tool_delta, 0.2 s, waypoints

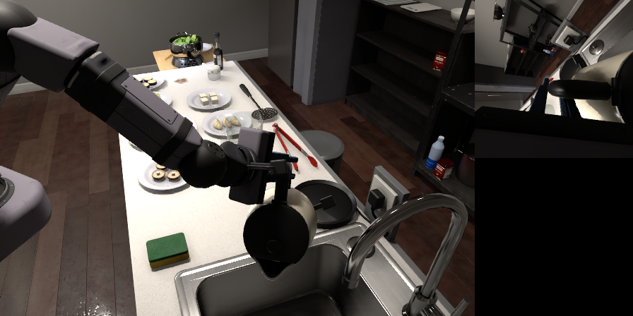R 93 460 593, 56 53 63, -19 83 -52, 23. Camera 714, -2 59 81, 100 3 0

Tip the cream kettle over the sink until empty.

R508508480513499506477
